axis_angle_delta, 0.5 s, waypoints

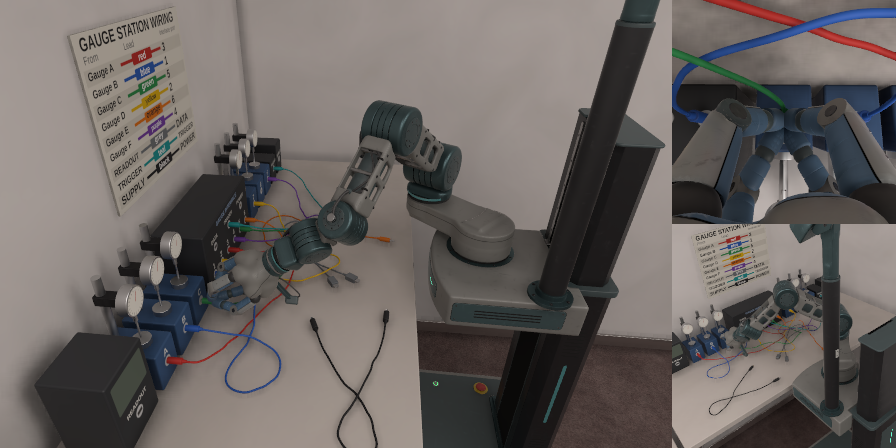R 637 229 920, 80 1 -60, 42 72 56, 2, tips 0 -11 156, 11 0 155, 0 10 155, -10 0 155. Base. Camera 288 956 1566, 11 -85 -52, -99 -12 0

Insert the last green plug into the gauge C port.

position: 1.4 -0.1 0.0; rotation: 0.35 -0.93 -0.15 1.0; gripper: 0.0; thumb: 0.0 0.1 -0.1; index: -0.1 0.0 -0.1; middle: 0.0 0.0 0.0; ring: 0.0 0.0 0.0
base: 0.0 0.0 0.0
